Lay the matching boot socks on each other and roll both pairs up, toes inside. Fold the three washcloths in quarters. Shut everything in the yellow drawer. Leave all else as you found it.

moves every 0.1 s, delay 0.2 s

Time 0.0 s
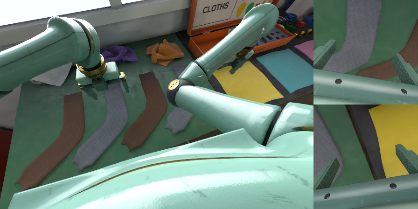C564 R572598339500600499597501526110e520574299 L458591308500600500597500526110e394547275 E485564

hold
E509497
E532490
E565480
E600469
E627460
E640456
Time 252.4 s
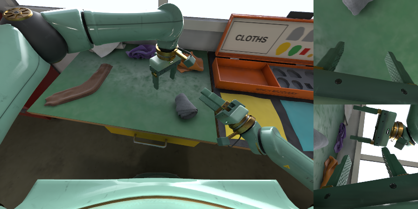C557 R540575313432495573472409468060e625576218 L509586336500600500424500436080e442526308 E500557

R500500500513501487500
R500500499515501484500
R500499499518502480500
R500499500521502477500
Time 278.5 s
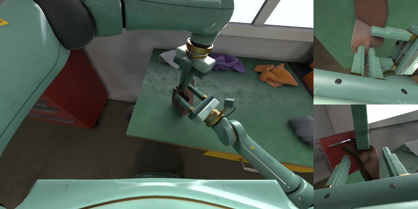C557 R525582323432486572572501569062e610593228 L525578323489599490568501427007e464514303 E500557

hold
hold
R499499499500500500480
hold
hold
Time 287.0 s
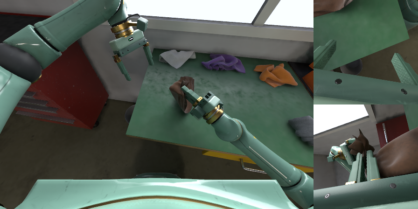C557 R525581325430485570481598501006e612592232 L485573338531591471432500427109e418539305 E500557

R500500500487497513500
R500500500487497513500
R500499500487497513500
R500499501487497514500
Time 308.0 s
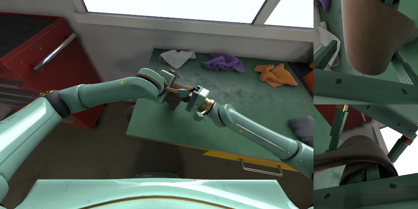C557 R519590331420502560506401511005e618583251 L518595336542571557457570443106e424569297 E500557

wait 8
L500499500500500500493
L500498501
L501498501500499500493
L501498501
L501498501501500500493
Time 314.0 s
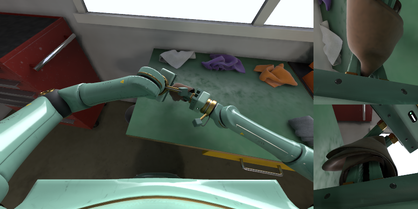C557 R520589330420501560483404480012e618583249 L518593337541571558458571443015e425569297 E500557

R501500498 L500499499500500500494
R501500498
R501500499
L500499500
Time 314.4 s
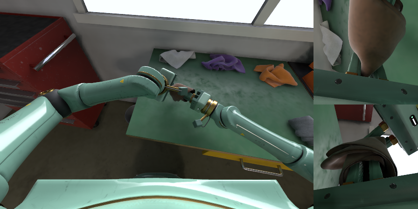C557 R521589330420501560480405475012e619583248 L518593337542571557458571443014e424569297 E500557

hold
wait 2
R502500498
R503500497
R505499496
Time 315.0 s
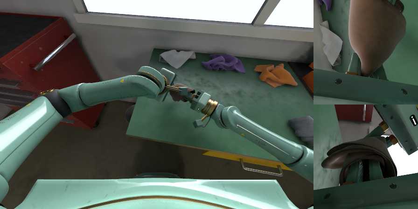C557 R521589330420501560480405475012e619583248 L518593337542571557458571443014e425569297 E500557

R506500495
R507500494
R507500494
R507499495
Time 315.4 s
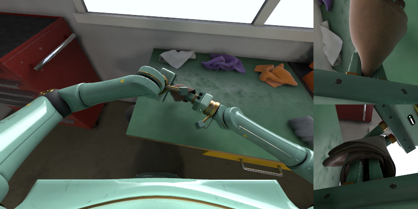C557 R523589328420501560480405475012e619583245 L518593337542571557458571443014e425569297 E500557

R506499495
R505499496
R504499497
R502500498
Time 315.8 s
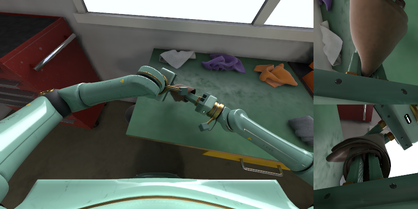C557 R526589326420501560480405475012e621582241 L518593337542571557458571443014e425569297 E500557

hold
hold
hold
hold
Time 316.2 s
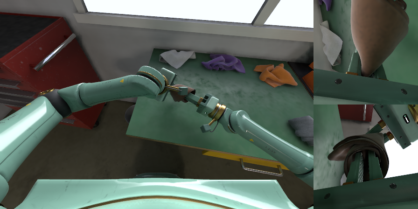C557 R527589325420501560480405475012e621582240 L518593337542571557458571443014e425569297 E500557

hold
R502499498
R505499496
R508499493
R510500491
R512500490
R512500490
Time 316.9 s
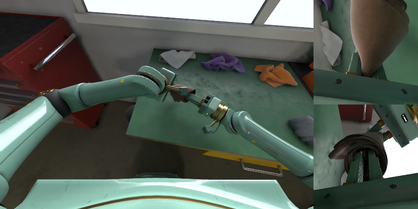C557 R529589324420501560480405475012e622582237 L518593337542571557458571443014e425569297 E500557

R512500490
R512499491
R512499491
R511499490
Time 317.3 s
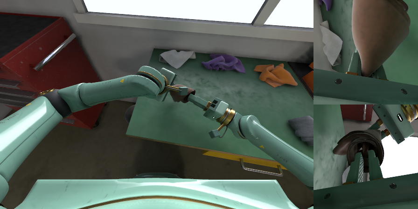C557 R534589320420501560480405476012e623581230 L518593337542571557458571443014e425569297 E500557

R511499490
R511499491
R509500493
R506500495
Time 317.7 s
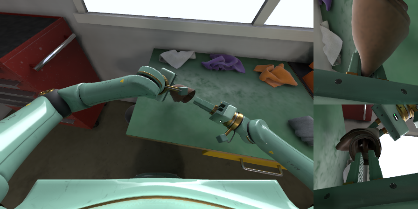C557 R539589316420501560480405475012e624579223 L518593337542571557458571443014e425569297 E500557

R502499497
hold
hold
hold
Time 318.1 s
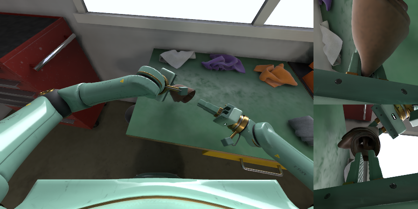C557 R542589314420501560480405475012e624578220 L518593337542571557458571443014e425569297 E500557

L497500498499497501500
L494500497497492501500
L492500495496488501500
L490500494495485502500
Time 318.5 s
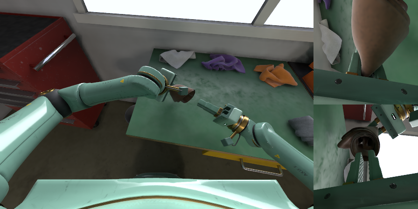C557 R542589314420501560480405475012e624578220 L517593337539572558459570441014e425569297 E500557

L488500493494484502500
L486500494494483502500
L487501494494483502500
L489501493494484502500
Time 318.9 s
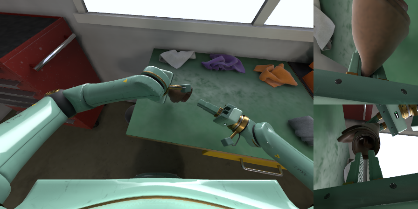C557 R542589314420501560480405475012e624578220 L513593334526577559472564429014e428569298 E500557

L489501493494483502500e513502501
L488500493494483502500
L488501493494483502500
L488500493494484502500
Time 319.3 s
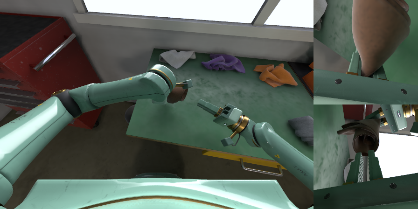C557 R542589314420501560480405475012e624578220 L508594331510582557489557419014e432570298 E500557

L488501493494484501500e503481510
L488500494493483500500e498474513
L487500494493483498500e496475510
L487500493493484497500
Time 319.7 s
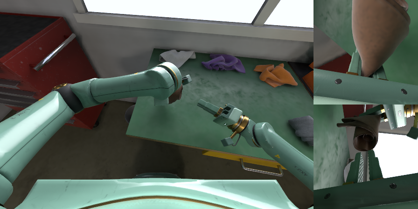C557 R542589314420501560480405475012e624578220 L503594328496586550508551414014e435566300 E500557

L487501492494484497500
L487501492494483497500
L488500493494484496500
L488500493493484496500
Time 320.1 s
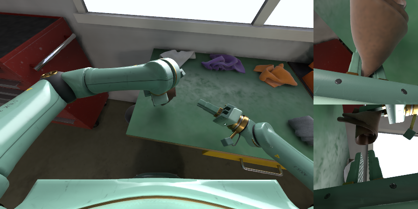C557 R542589314420501560480405475012e624578220 L497595326488591540530542414013e433558304 E500557

L488500493494484497500
L488500493494483497500e492492501
L487500493494484497500
L487501493494484496500
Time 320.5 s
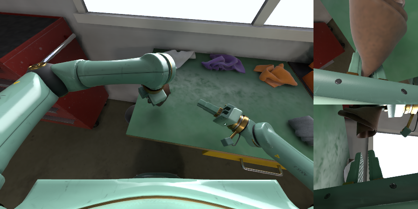C557 R542589314420501560480405475012e624578220 L492595323485594530551533421013e429552305 E500557

L488501493494484496500
L489501493494484497500
L490501493494484496500
L490501493494484495500
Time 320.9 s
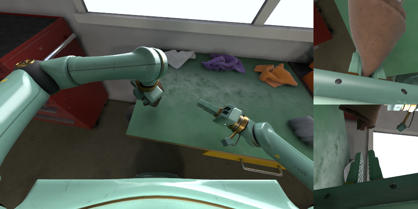C557 R542589314420501560480405475012e624578220 L487596320485597518570523433013e424549305 E500557

L489501492495484494500
L490502492496485493500e481507493
L490503492496485491492e478512490
L490503492496485491500e477512488
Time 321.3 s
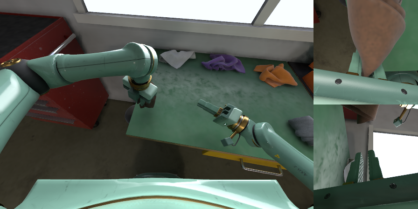C557 R542589314420501560480405475012e624578220 L483596317489599507585513449013e419548303 E500557

L489503492496485491496
L490504493496486491500
L491507494496487491500
L494510495497490490500
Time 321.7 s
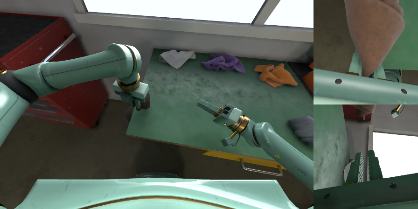C557 R542589314420501560480405475012e624578220 L479598313501600500595499468012e409553299 E500557

L497514496497494489500
L501516497497498488500
L506516498498499488500
L511515498498500489500
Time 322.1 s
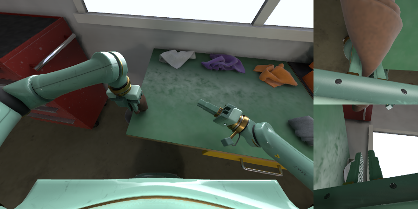C557 R542589314420501560480405475012e624578220 L477603312516599496597483480012e401559292 E500557

L514514498498500489500
L516513497498500489500
L517513497498500489500e504523487
L517512496498500489500
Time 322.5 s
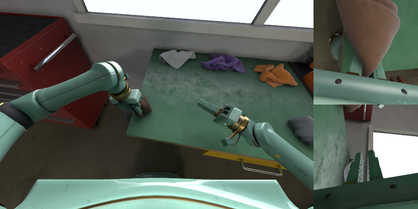C557 R542589314420501560480405475012e624578220 L482609311532595493593467481012e399568285 E500557

L515509496499499491500
L510505498500499494500
L505503499
L502501499
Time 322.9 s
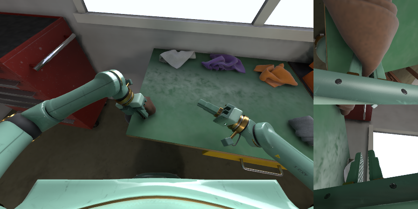C557 R542589314420501560480405475012e624578220 L488614309544589491587455482012e401576280 E500557

hold
hold
L500500499499500500514
L500500499499500501515
L499501499500500502500
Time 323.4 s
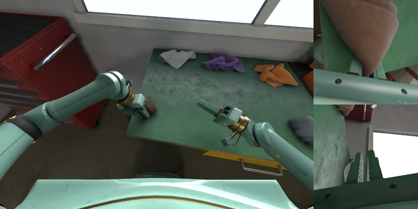C557 R542589314420501560480405475012e624578220 L489614309546589491587453483012e401577280 E500557

L498502499500500503510
L498501499500500504500
L499502499499500504510
L500501499500500504500
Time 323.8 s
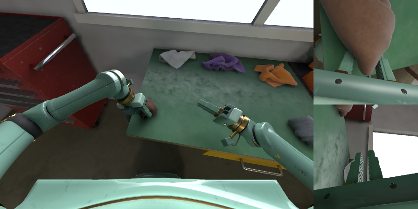C557 R542589314420501560480405475012e624578220 L489613309544590492588456483035e402577281 E500557

L499502499500500504510
L498502499500500504500
L498503499500501504510
L498502499500500504500
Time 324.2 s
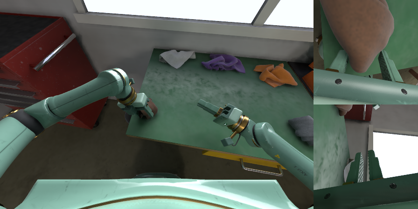C557 R542589314420501560480405475012e624578220 L489612309539592492590460482053e403575283 E500557

L498503499500500505510
L499502499501500505500
L499503500500500504510
L499501500500500504500
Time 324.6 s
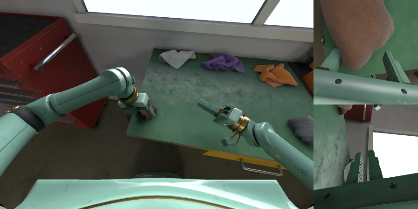C557 R542589314420501560480405475012e624578220 L489612309533594493592466482071e404573286 E500557

L498502500500500504505
L498501499500500503500
L499501499500500502500
hold
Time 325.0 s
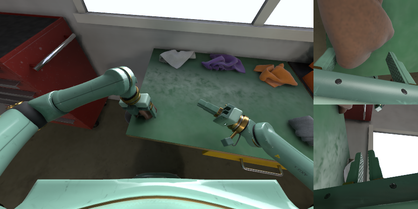C557 R542589314420501560480405475012e624578220 L489612309528596494594472481085e406571288 E500557

L500500500500500501500
hold
hold
L499500499
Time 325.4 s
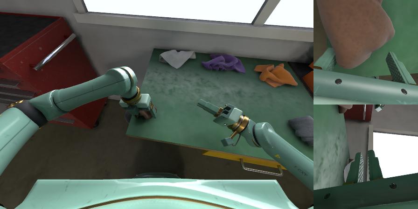C557 R542589314420501560480405475012e624578220 L489612309526596494595473481085e407571289 E500557

hold
L499495500500500500507
L498486500
L497475503500500500508
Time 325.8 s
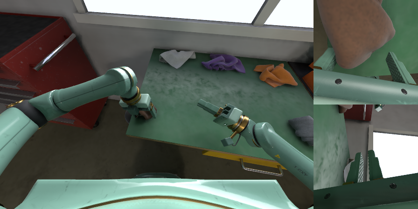C557 R542589314420501560480405475012e624578220 L488612309526596494595473481087e407571289 E500557

L496465507e497479510
L494461513e498476511
L493462518
L493466523
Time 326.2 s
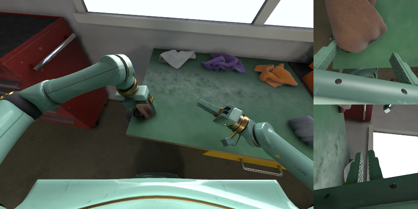C557 R542589314420501560480405475012e624578220 L487601311526596494595473481100e406565292 E500557

L492470527500501501500
L490478531501503502495
L488486536502505505500
L487492539503507507496e515488511
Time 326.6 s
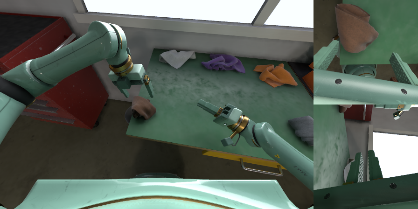C557 R542589314420501560480405475012e624578220 L483587321525597494595474480100e405554296 E500557

L488495540503508507500e517491510
L487496541503508507495e519492510
L486497542504508508500e521492510
L486498543504508508496
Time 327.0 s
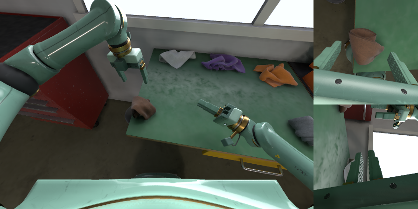C557 R542589314420501560480405475012e624578219 L478584338516599494594483470086e411548300 E500557

L487499545504508508500
L488499540504507507500
L491500529503505506500
L494499517503503504500
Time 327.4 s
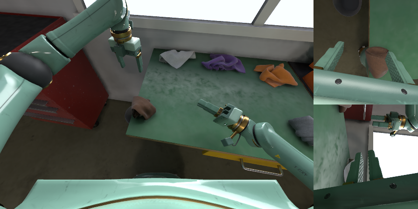C557 R542589314420501560480405475012e624578219 L472583356505600497591494459082e421544305 E500557

hold
L499500502501500500503
hold
L500500500500500500495
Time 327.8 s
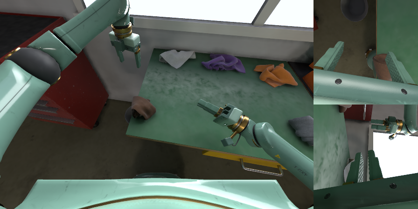C557 R542589314420501560480405475012e624578220 L470583362500600499589499455083e427543306 E500557

hold
hold
hold
R499499500501499499500
R496497499504498498500 L500500499
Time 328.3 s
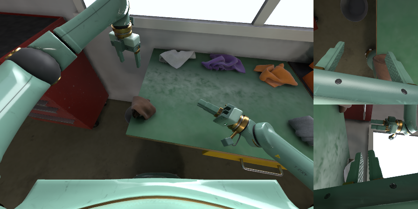C557 R542589314420501560480405475012e624578219 L470583362501600499589499455080e427543306 E500557

R491493498508495496500
R486490496512492495500e500502511
R483488495517490493500e501502516
R480486493522488491500e500503519
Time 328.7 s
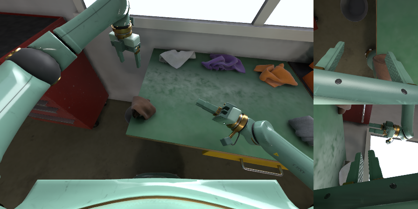C557 R539587313417500556478408467012e624579221 L470583362500600499589499455080e427543306 E500557

R477485490527485489500e499503522
R475484487531483487500e498502526
R475486485535481487500e499501529
R476487482539479486500e499499533
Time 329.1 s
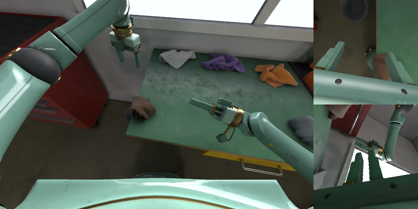C557 R530581310408495538476429434012e624580229 L470583362500600499589499455080e427543306 E500557

R478490480542477486500e499496535
R481494479545476486500e499492537
R486498479548474487500e499489539
R492503481551472487500e499485539
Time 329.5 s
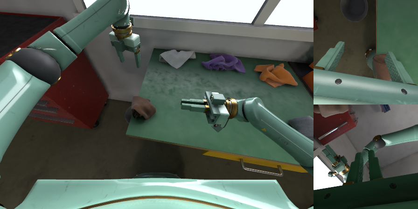C557 R521576302400501507493482402012e623580242 L470583362500600499589499455080e427543306 E500557

R499507484551470487500e499481538
R506510488550468487500e498477537
R512512494549467486500e498474536
R519513501548466486500e499471533
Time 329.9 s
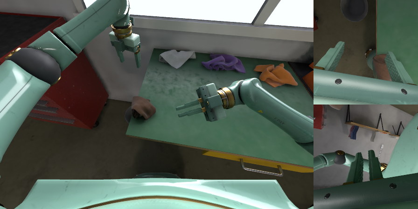C557 R518578295407526476534549420012e622574257 L470583362500600499589499455080e427543306 E500557

R525512507545465486500e499469530
R530510513541464486500e498468527
R533506518537465485500e498467523
R535502521533466484500e499467519
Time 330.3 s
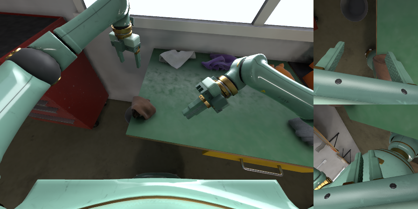C557 R527584296431564465570571492012e622562271 L470583362500600499589499455080e427543306 E500557

R537498524530467483500e499467516
R536494525526469483500e499469512
R535490524521473484500e499471509
R532488523518476485500e499474507
